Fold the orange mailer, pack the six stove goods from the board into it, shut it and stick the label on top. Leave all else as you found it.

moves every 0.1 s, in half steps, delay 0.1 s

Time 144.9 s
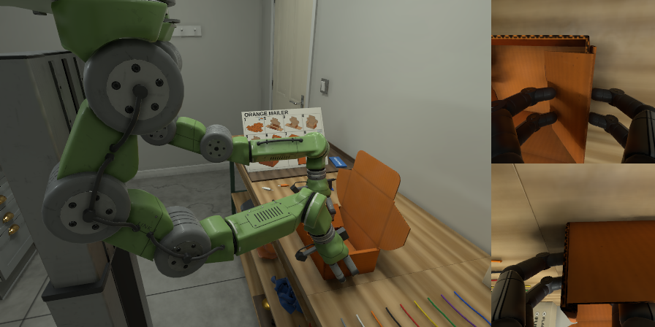C524 R567644385547588509481500598004t519488630i518509630m482508630r482488630e471581342 L563639434512599490482512598041t518528631i518471631m482472631r482528631e477572436

L498516499522498492500
L500506500509500497500i500502500
hold
hold
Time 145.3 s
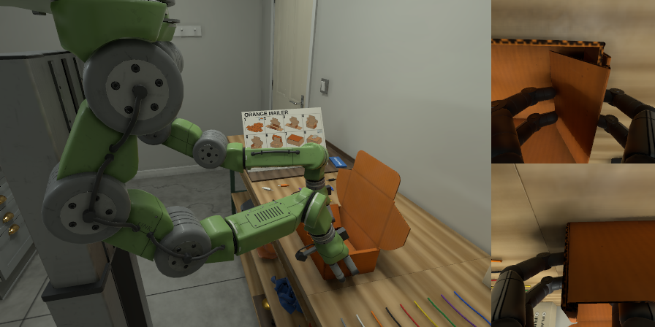C524 R567644385547588509481500598004t518488630i518509630m482509630r482488630e471581342 L563642434516599503482500598041t518528631i518471631m482472631r482528631e475573435

Li500502499
hold
L491502503503500488500t500495500i500501499m500505500r500495500
L476506508507500467500
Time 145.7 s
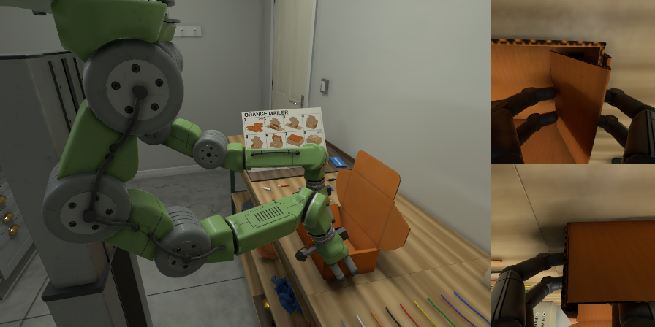C524 R567644385547588509481500598004t518488630i518509630m482509630r482488630e471581342 L563642435519598504482500598040t518527631i518472631m482473631r482527631e473574435

L467506510508500458500m500505500r500495500
L470504509508500462500t500498500i500501500m500505500r500495500
L480506509507500471500t500498500i500501500m500501500r500495500
L487508506505500482500i500501500r500495500
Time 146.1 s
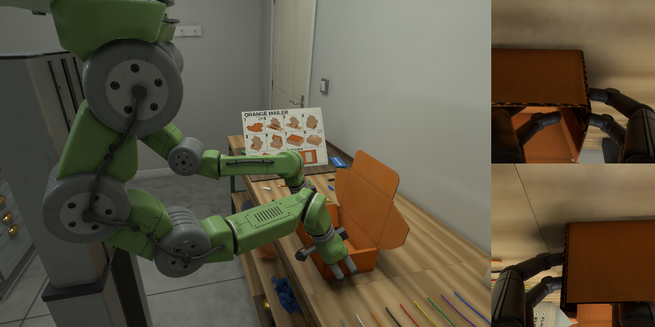C524 R567644385547588509480500598004t517488630i518509630m482509630r482488630e471581342 L558643437544590508481500598038t518522631i518469631m482476632r482521631e454580435

L491506503504500491500t500498500r500495500
Lt500498500i500499500m500501499r500495500
Lt500497500r500495500
L496504502r500495500
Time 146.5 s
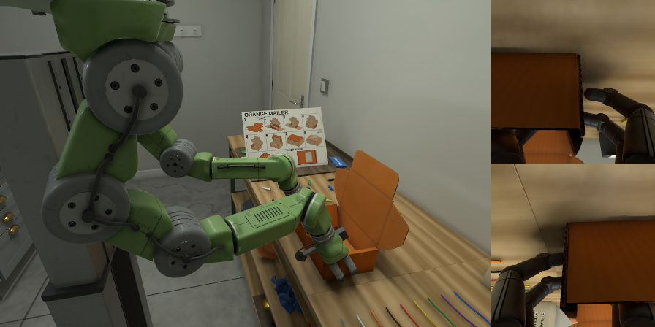C524 R567644385547588509480500598004t517488630i518509630m482509630r482488630e471581342 L558643437547588509481500598037t518520631i518467631m482474631r482515631e451581435

Lm500501499r500495500
Lt500498500r500495500
Lr500500499
Lm500501499r500501499
Lt500498499
Rt501520482i501473479m501470472 Li500502500
hold
Lt500499500m500501500
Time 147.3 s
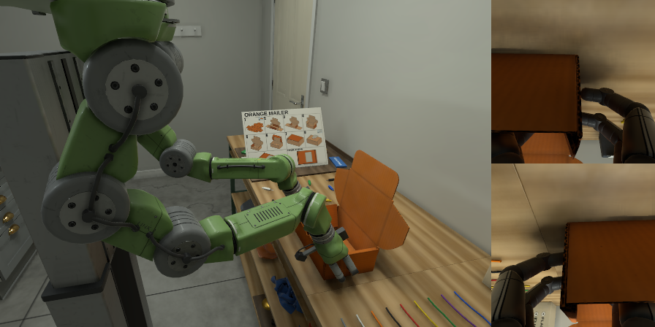C524 R567644385547588509480500598004t518489630i518509630m482509630r482488630e471581342 L558643437547588509481500598034t518515630i518466631m482473631r482513630e451581435

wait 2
Lt500503500i500505499m500503499r500497499
Lt500501498i500509498m500507497r500494497
Lt500498498i500513497m500510496r500491496
Lt500497498m500510496r500492496
hold
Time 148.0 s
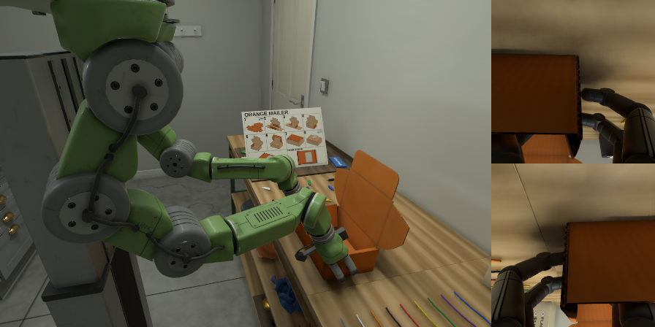C524 R567644385547588510480500598004t518489630i518509630m482509630r482488630e471581342 L557643437547588509481500598030t518515629i518469631m482476630r482511630e451581435

L498500499500502500500i500509497
Ri501473480m501470472r501527481
hold
hold
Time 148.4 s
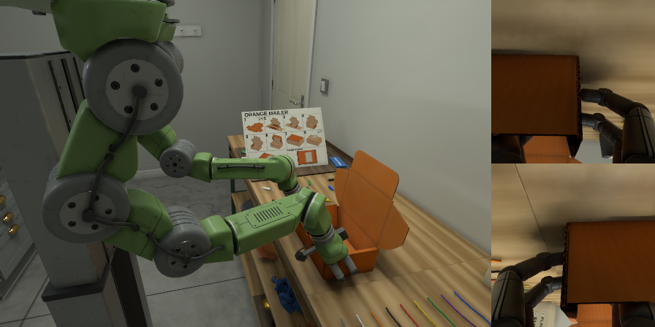C524 R567644385547588510480500598004t518489630i518509630m482509630r482488630e471581342 L558643437547588509481500598027t518514628i518471631m482477630r482512630e451581435

hold
hold
hold
hold
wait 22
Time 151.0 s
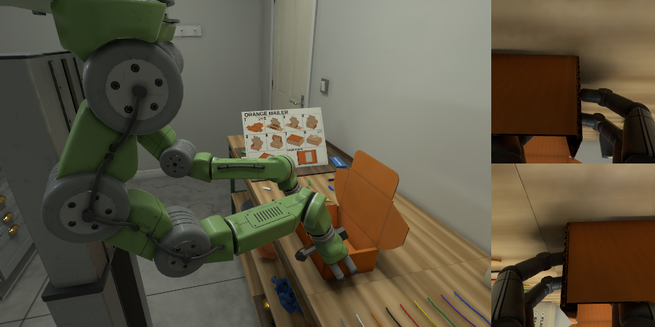C524 R567644385547588510480500598004t518489630i518509630m482509630r482488630e471581342 L557643437547588509481500598026t518514628i518472631m482478630r482512630e451581435

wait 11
Ri501473480m501470471r501527481
Li500507497
hold
hold
hold
Lt500498499i500510496m500509496r500489494
Lt500491495i500521490m500519490r500481487
Lt500486491i500530483m500527482r500473479
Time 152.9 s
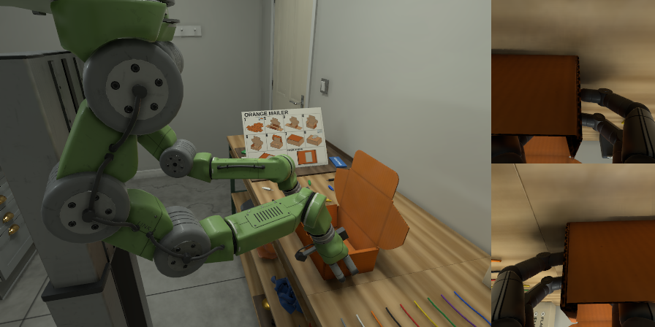C524 R567644385546588510480500598004t518489630i518509630m482509630r482488630e471581342 L557643437547588509481500598024t518513628i518473630m482479629r482511629e451581435

Lm500526483r500473478
Lt500491495i500518490m500521486r500475481
Lt500493497i500513493m500519488r500477484
hold
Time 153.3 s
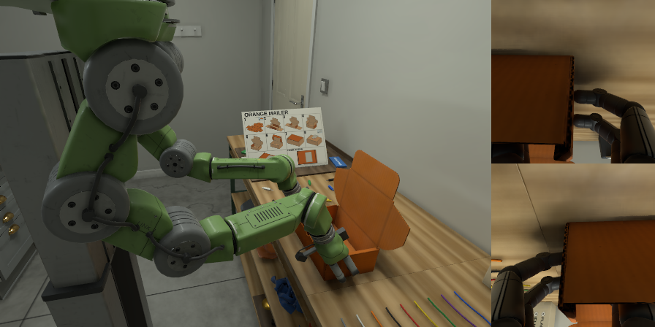C524 R567644385546588509479500598004t518488630i518508630m482508630r482488630e471581342 L557644438547588509481500598006t518507624i518485627m482486627r482507627e451581435

Lm500519487r500477483
Lt500494496m500519486r500477482
hold
Rt500516488i501479486m501475479r501522487 Lt500495497i500511494m500518488r500479485
Rt500506496i500492496m500490494r500508496 Lt500498499i500506497m500513491r500484489
Rt500499500i500500501m500500501r500501500 Lt500501500i500502498m500510493r500486491
Rt500499500i500501500m500501500r500499500 Lt500502501i500500499m500508495r500489493
Rt500498500i500502500m500502500r500498500 L500496496t500503502i500498501m500506496r500490495
Rt500498500i500503500m500503500r500498500 Lt500503501i500500499m500504497r500491495
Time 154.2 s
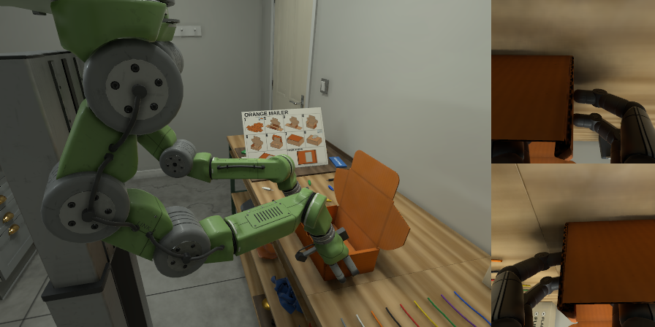C524 R567644385547588509480500598007t518486630i518509631m482509630r482486631e471581342 L557644438547588509481500598008t518508625i518484627m482486628r482507627e451581435

Rt500495500i500508500m500507500r500495500 Li500500499m500503497r500492495
Rt500490501i500515500m500512501r500489500 Lt500502500i500500499r500493496
R498498499t500487500i500518499m500513500r500486499 L498498499500500500500i500499500m500503498
Rt500493501i500510500r500491500 Lr500494497
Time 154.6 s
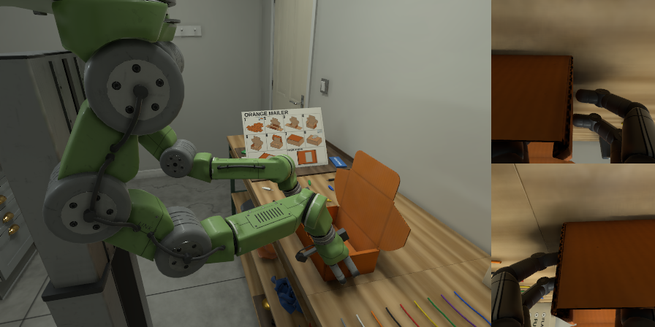C524 R567645385546588509480500598024t518479631i518519631m482517631r482479631e471581342 L557644437547588509481500598012t518511626i518483627m482484627r482506627e451581435

Rt500499500i500503500m500505500r500498500 Lm500504498r500495497
Rr500502500
Rr500503500 Lt500494500i500506498m500510497r500489496
hold
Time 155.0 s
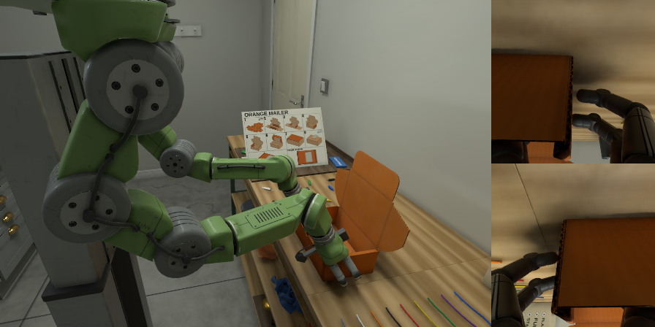C524 R567645385547588509480500598034t518475631i518525630m482524630r482474631e471581342 L557644437547588509481500598013t518511626i518482627m482484627r482505627e451581435

hold
R494496501 L499496502
R490494501 Li500503499
R493496500499500497500 L499496502499500497500
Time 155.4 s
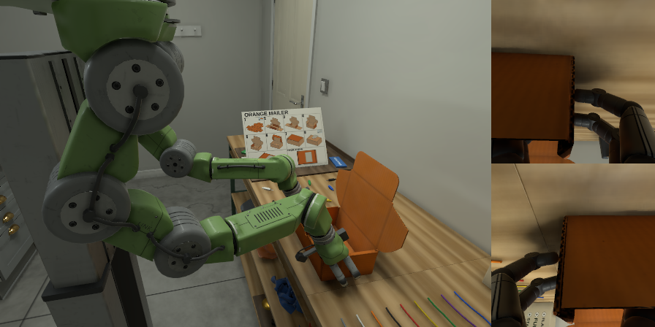C524 R567644385547588509480500598033t518475631i518525630m482524631r482476630e470581342 L557643438547588509481500598006t518506627i518484627m482484629r482505629e451581435

hold
L499498502500500500500
R497492501
R502454501
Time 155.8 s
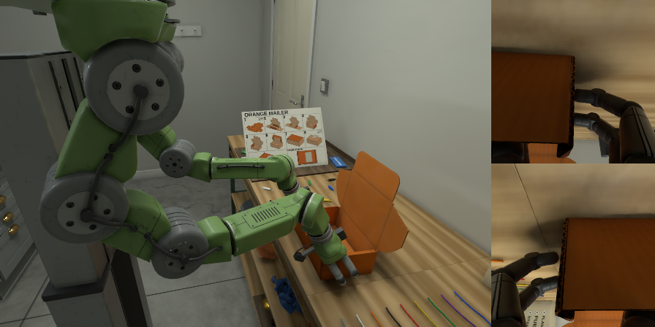C524 R566644385548587509480501598033t518475631i518525630m482524631r482476630e469581342 L558643438547588509481500598006t518506627i518484627m482484629r482504629e451581435

R504410500
R502388504501500503500
R496392514503498507500
R499416549508496517500
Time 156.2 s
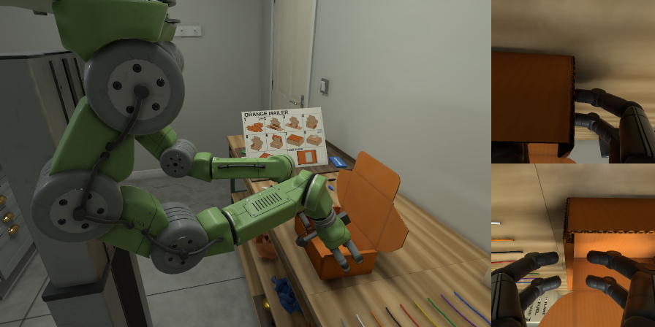C524 R567627386547588510480500598033t518475631i518525630m482524631r482476630e471576342 L558643438547588509481500598006t518506627i518484627m482484629r482504629e451581435

R505442589512496529500
R510470614514494537500
R514486623515492540500 L500500500
R518492628516492541500
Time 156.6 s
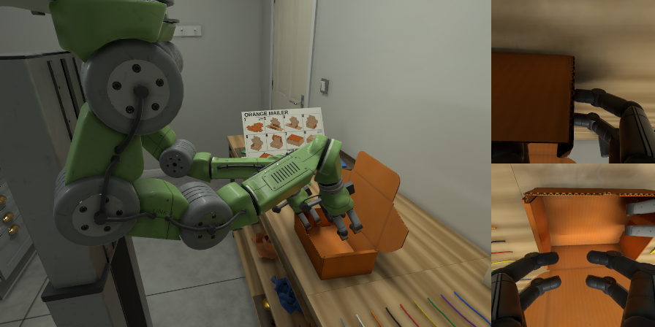C524 R568617404528594519478487597033t518475631i518525630m482524631r482476630e488568354 L558643438547588509481500598006t518506627i518484627m482484629r482504629e451581435

R519492629516494541500
R514496630518494538500
R508504624517494532500 Lt501500500
R499522602510496521500 Lt500500501
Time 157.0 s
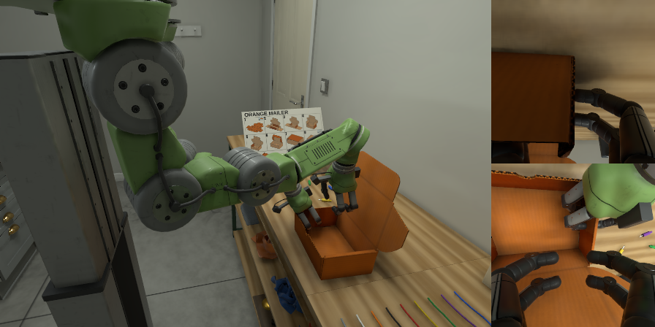C524 R571617431500595530480471593033t518475631i518525630m482524631r482476630e510556370 L558643438547588509481500598006t518506627i518484627m482484629r482504629e450581435

R491536573506498509500 Lt499500500
R491530537 Lt499500500
hold
hold
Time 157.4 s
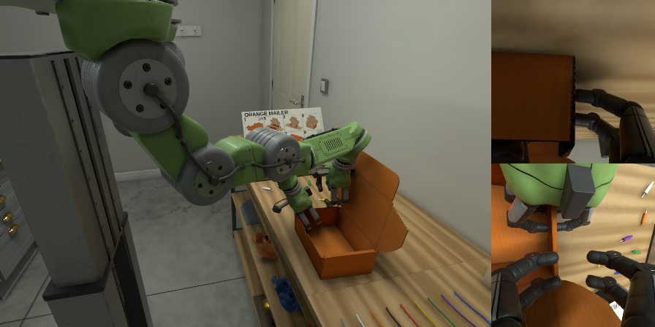C524 R571622445493594533481466592033t518475631i518525630m482524631r482476630e514554377 L558643438547588509481500598007t518507627i518484627m482484629r482505629e450581435

R498498496
hold
hold
hold
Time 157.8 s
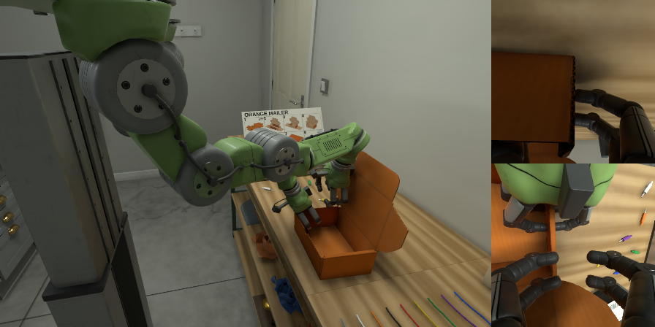C524 R570622444493594533481466592033t518475631i518525630m482524631r482476630e514554376 L557643438547588509481500598007t518507627i518484627m482484629r482505629e450581435

L497498501
L497498501
hold
hold
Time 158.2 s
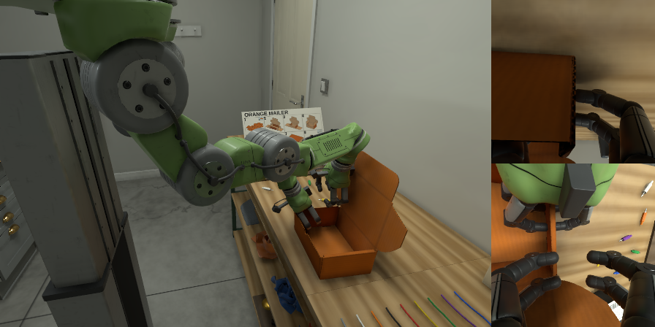C524 R571622445493594534481466592033t518475631i518525630m482524631r482476630e514554376 L557643438547588509481500598007t518507627i518484627m482484629r482505629e450581435

R500504496500506500500t500504500i500495500m500495500r500505500 L499502497
R501510491500512500500 L498504496t501499499
R499514490t500504500i500495500m500495500r500505500 L497504498m500510495
R497516493t500503500i500495500m500495500r500505500 L497504498
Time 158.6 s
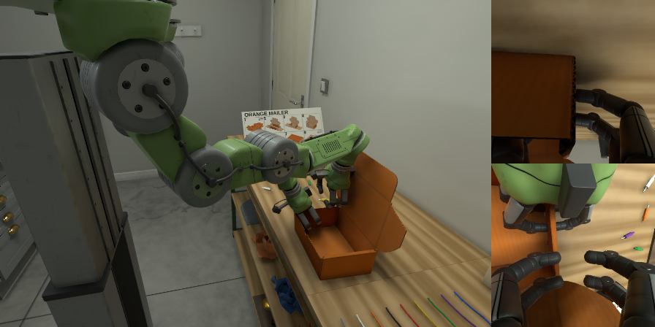C524 R571624443495594534485466593025t518479631i518520630m482520631r482480630e513555376 L558644438548587509481500598007t519507627i518484627m482484629r482505629e450581435

R498512496t500503500i500495500m500495500r500505500
R498510496t500503500i500495500m500495500r500505500
R499504497t500503500i500495500m500495500r500505500
Rt500504500i500495500m500495500r500505500
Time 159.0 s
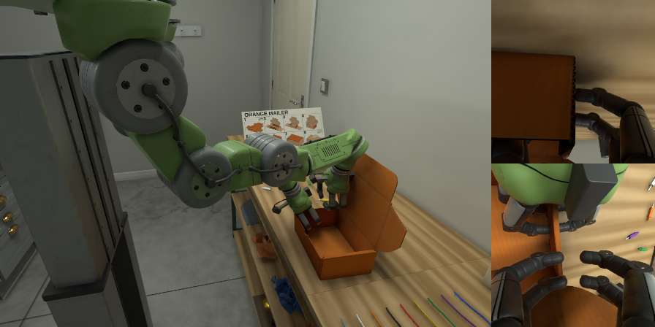C524 R571627443495594534485466593016t518482631i518515630m482515631r482485630e513556375 L558644438548587509481500598006t519507627i518484627m482484629r482505629e450581435

Rt500504500i500495500m500495500r500505500
Rt500504500i500495500m500495500r500505500
Rt500504500i500495500m500495500r500505500
Rt500504500i500495500m500495500r500505500
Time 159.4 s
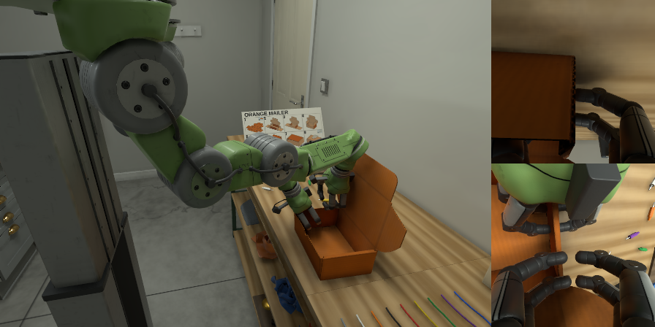C524 R571627443495594534485466593006t518487631i518509631m482509631r482491631e513556375 L558644438548587509481500598006t519507627i518484627m482484629r482505629e450581435

Rt500505500i500495500m500495500r500505500
R498498496t500505500
Rt500505499
Rt500500499m500498499r500502499
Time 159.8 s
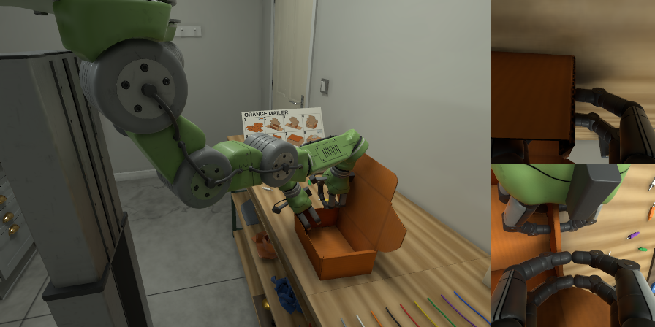C524 R571627443495594534485466593000t518492631i518506631m482507632r482494632e513556375 L558644438548587509481500598006t519507627i518484627m482484629r482505629e450581435

Rt500502497i500495497m500494496r500506496
Rt500505496i500490494m500489493r500510493
R498502499t500511492i500483488m500482487r500518487
R497512498t500517488i500476480m500474479r500526479
R498518496t500520485i500473475m500470473r500530473
R498522496m500471474r500529474
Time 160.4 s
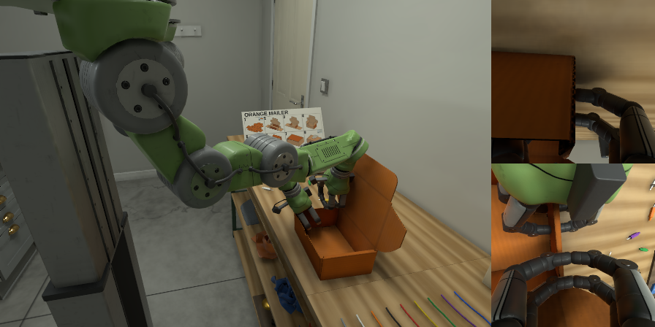C524 R571628443495594534485466593000t518494629i518503629m482505630r482495630e513557375 L558644438548587509481500598006t519507627i518484627m482484629r482505629e450581435

R499522494
R495532492t501518485
R494538491 L497504501r500490493
R491544492
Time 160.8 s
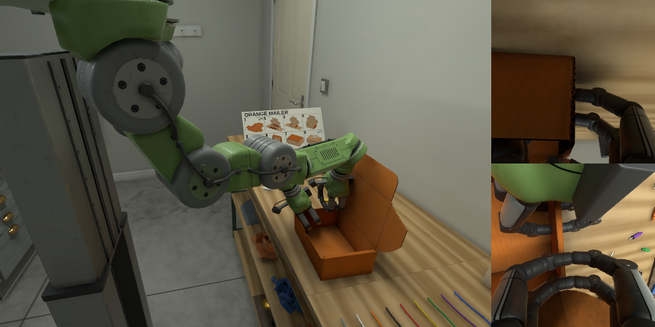C524 R571629443497594534485466593000t518494629i518504629m482505630r482496630e513557375 L557644438548587509481500598007t519507627i518484628m482484629r482505629e451581435

R489546491 Lm500510494
R489546491498500506500i500472476 Lt499500500
hold
Rr500528475
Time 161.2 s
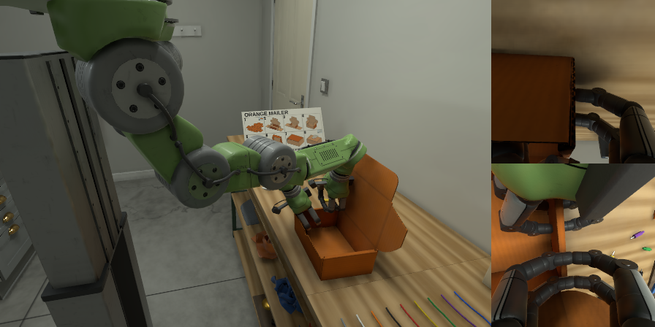C524 R571630442497594534485466593000t518495629i518504629m482506630r482496629e513558375 L557644438548587509481500598007t518507627i518484628m482484630r482505629e451581435

Lr500490494
hold
hold
L502502501
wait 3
L503502502
Lm500511493
Lt501500501
hold
R491542492 Li500502498m500508495r500493496
R489528491 Lt500500499i500501500m500503499r500498499
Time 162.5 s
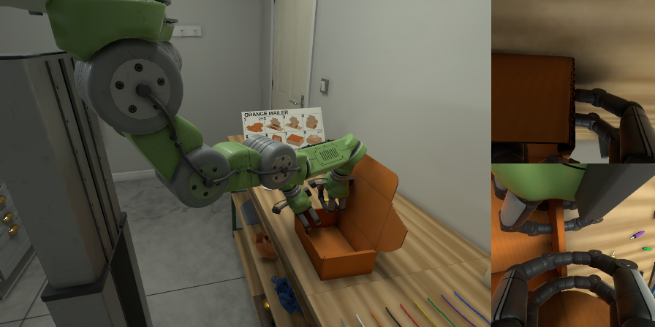C524 R571630442497594534485466593000t518495629i518504629m482506630r482496629e513557376 L557644438548587509481500598007t519507627i518484628m482483630r482505628e451581435

R490512489 Lt499500499i500499500m500499500r500501500
R490494489 Lt499502499i500499500m500499500
R494474484 Lt499503500i500498500m500498500r500503501
R496448462 Lt500503500i500497500m500498500r500503500
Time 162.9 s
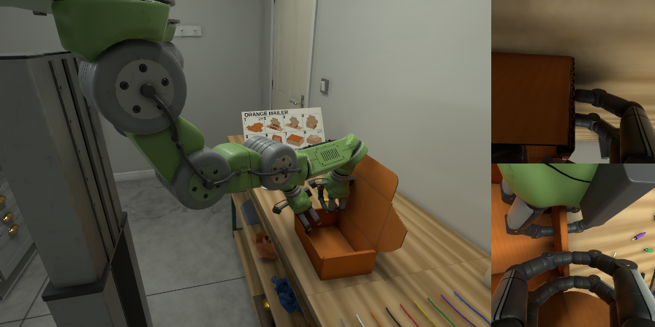C524 R570629441495594533486467593000t519494629i518504629m482505630r482495630e512558374 L558645439547588509481500598009t518508627i518482628m482482630r482506628e451581435

R494430439 Lt500509501i500493501m500494500r500510501
R493428429 Lt500513503i500490502m500489501r500517502
R493436436 L498498496t500512503i500492502m500492501
R496462462 Lt501508503i500496502m500497501
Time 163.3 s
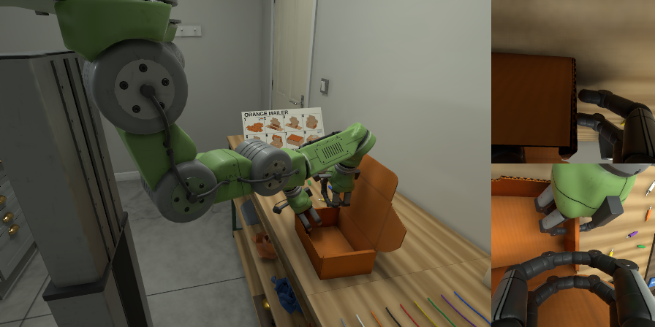C524 R570615430496594534486466593000t519494629i518504629m482505630r482495630e507556365 L558644439548588509481500598028t518519629i518475629m482474630r482517630e451581435

R499486487 Li500500501m500502500
Li500503501m500503500r500502500
Lt500501500i500503500
hold
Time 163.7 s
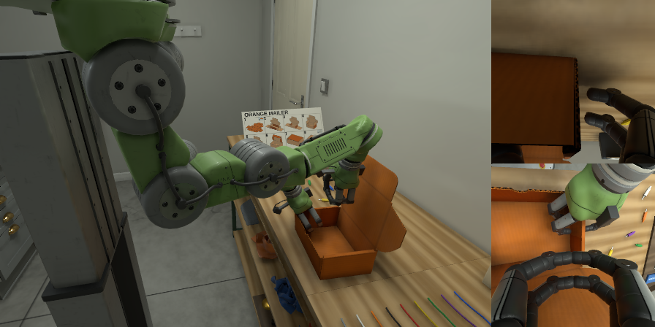C524 R570613427495594534486466593000t519494629i518504629m482505630r482495630e507555365 L558645438547588509481500598034t519524631i518474631m482474631r482524631e451581435

hold
L495498497
L495498497
R497500498
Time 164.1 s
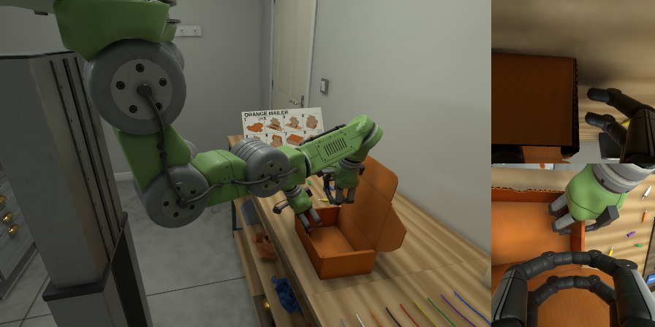C524 R570612427495594534486466593000t519494629i518504629m482505630r482495630e507555365 L558644438547588509481500598033t519525630i518475631m482475631r482524631e451581435

hold
hold
R497498491498500499500 L496494500
R493496448493500493500t500514488i500477480m500475479r500524479 L482470495
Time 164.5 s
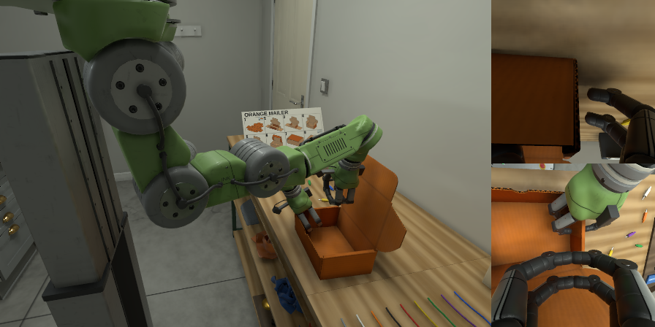C524 R569612426495594534486466593000t519494629i518504629m482505630r482495630e507556364 L558644438547588509481500598033t519525630i518475631m482475631r482524631e450581435

R487494399488500485500t500500496i500495493m500494492r500506492 L468444491
R481488371485500483500t500484502i500517501m500516500r500484500 L464430489
R479482366483500482500t500479502i500525502m500523501r500477501 L469432489499500502500
R484482366483500482500e441522448 L484442495497500512500
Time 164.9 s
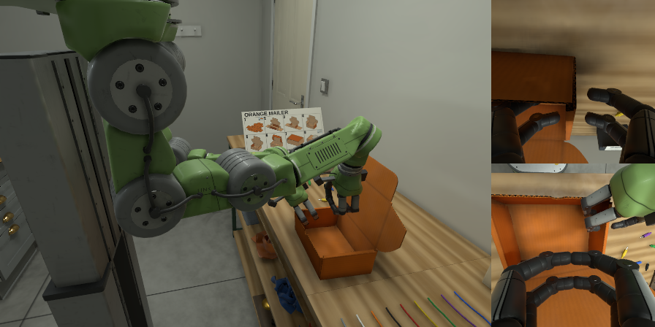C524 R567611406504597526483475595006t519486629i518509628m482510628r482490628e494560353 L552633437548587509481500598033t519525630i518475631m482475631r482524631e444578436

R485488367482500484500e442532453 L501452503497502524500
R490490368482500484500i500505500e446530458 L511458509493502533500
R491492366480500483500e447530464 L514458516491498537500
R487488365480500483500e445530467 L512454534489484536500
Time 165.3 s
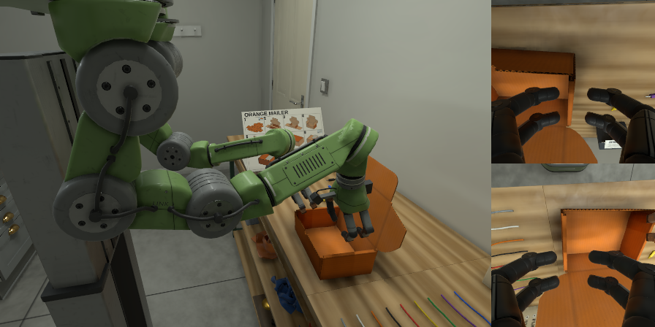C524 R564608379517597515481488597039t519472631i518528631m482527631r482473630e482566344 L551624438532595505482501598033t519525630i518475631m482475631r482524631e456572435

R478488374481500485500 L507454556488470530500
R481490419488500490500 L503456580489456517500
R489496469 L499462597492444505500
L495468604493438496500
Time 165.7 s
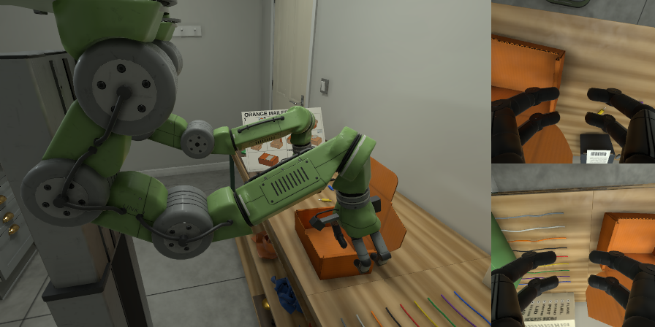C524 R562606358526596506480499598039t519472631i518528631m482528631r482472630e473569340 L553615451515599503459504591033t519525630i518475631m482475631r482524631e468564439

L492470602494438494500
R500500500 L488472600496438495500e510496525
L484472599496438495500e509500527
L477472599494438494500e506494528
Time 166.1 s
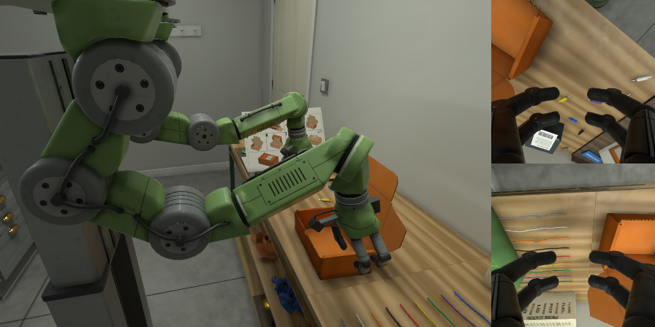C524 R562606358526597505480500598039t519472631i518528631m482528631r482472630e474570340 L551610472517598505423510563033t519525630i518475631m482475631r482524631e469563445

L473468601494438494500e505484529
L468470601496438495500e507486530
L466470602497438493500e506494532
L460468600497438493500e501494532
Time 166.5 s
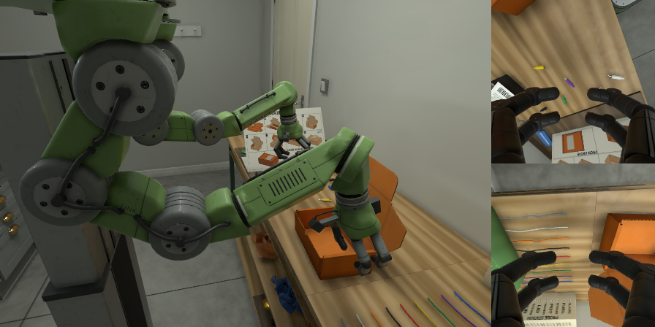C524 R562606357526597505480500598039t519472631i518528631m482528631r482472630e474570340 L546603494518598508404515523033t519525630i518475631m482475631r482524631e470560451

L452466597497438493500e497488531
L448468595497438493500e495484530
L443472592497438493500
L443472592499438494500
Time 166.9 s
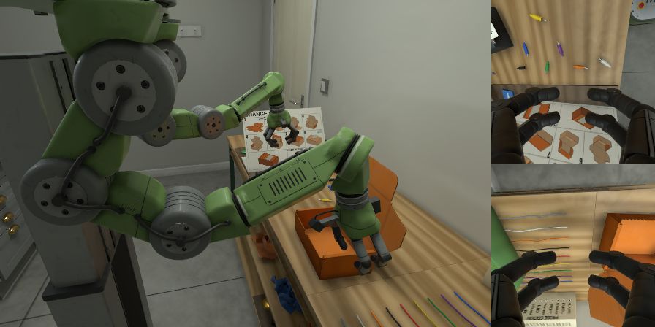C524 R562606358526597505480500598039t519472631i518528631m482528631r482472630e474569340 L537597515518598513405520478033t519525630i518475631m482475631r482524631e469557458

L449472586500444493500
L469482556500464496500
L487492520
hold
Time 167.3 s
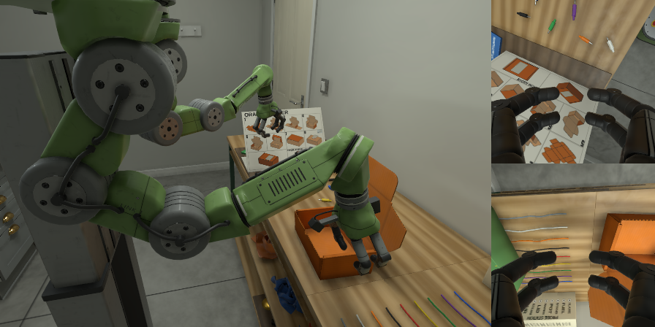C524 R562606358526597505480500598039t519472631i518528631m482528631r482472630e474569340 L528593530516597517418523448033t519525630i518475631m482475631r482524631e469554463

hold
hold
hold
R498500499
